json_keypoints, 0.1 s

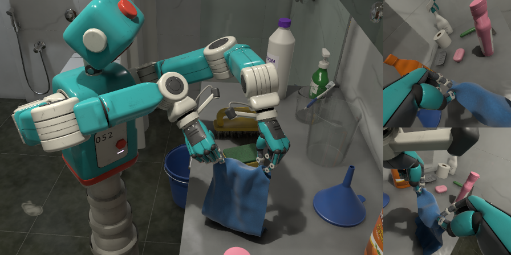R 401 71 183, 29 48 -83, 86 -51 0, 0, tips 12 26 81, 11 35 81, 4 30 41, -6 28 37, -14 28 34. L 466 118 179, -6 -24 -97, -100 3 5, 0, tips 8 -27 80, 12 -37 81, 4 -29 42, -6 -28 37, -14 -28 34. Camera 789 -336 654, -62 53 -58, 65 76 1
{"right": {"points": [366.3, 13.8, 282.6, 392.2, 76.5, 183.1, 409.4, 66.2, 183.1], "thumb": [11.6, 26.3, 80.5], "index": [11.0, 35.5, 81.0], "middle": [4.3, 29.9, 41.1], "ring": [-6.3, 28.2, 36.7], "little": [-14.4, 27.9, 33.8]}, "left": {"points": [473.2, 146.9, 295.4, 456.4, 118.3, 179.6, 476.4, 117.7, 178.6], "thumb": [8.4, -26.6, 80.0], "index": [11.9, -36.8, 80.8], "middle": [4.1, -29.5, 41.8], "ring": [-6.2, -28.0, 37.0], "little": [-14.1, -27.8, 33.9]}}

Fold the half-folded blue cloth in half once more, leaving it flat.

{"right": {"points": [356.1, 27.2, 320.1, 382.0, 89.9, 220.6, 399.2, 79.7, 220.6], "thumb": [11.4, 35.6, 76.6], "index": [12.3, 26.4, 77.0], "middle": [4.2, 29.9, 41.1], "ring": [-6.3, 28.3, 36.5], "little": [-14.2, 28.0, 33.9]}, "left": {"points": [464.3, 161.1, 333.0, 447.4, 132.5, 217.3, 467.4, 131.8, 216.3], "thumb": [10.8, -33.6, 77.3], "index": [12.7, -28.9, 77.3], "middle": [4.1, -29.6, 41.8], "ring": [-6.3, -27.6, 37.3], "little": [-13.9, -27.8, 34.0]}}
